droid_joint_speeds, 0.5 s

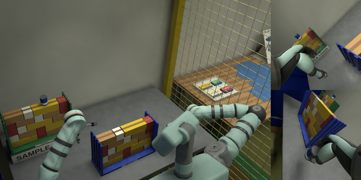R joints 77 105 -68 136 115 -45 21, 391 -232 117, -10 12 -99, 75 67 0, 27, tips 13 20 104, 17 59 105, 3 59 105. L joints 70 68 -13 114 122 -134 99, 498 258 276, 0 -8 -100, -100 1 0, 62, tips 13 -2 105, 18 -76 106, 3 -76 105. Torso joints 197. Base. Camera -393 556 1188, 67 -46 -58, -53 -84 5

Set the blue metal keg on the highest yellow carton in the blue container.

[0.58, -0.03, 0.32, -0.07, 0.33, -0.80, 1.11, 0.85, 0.000, 0.000, 0.000, 0.000, 0.000, 0.000, 0.000, 0.000, 0.000, 0.00, 0.00, 0.00, 0.00, 0.00, 0.00, 0.00, 0.23, 0.000, 0.000, 0.000, 0.000, 0.000, 0.000, 0.000, 0.000, 0.000, 0.000, 0.000, 0.000, 0.000]
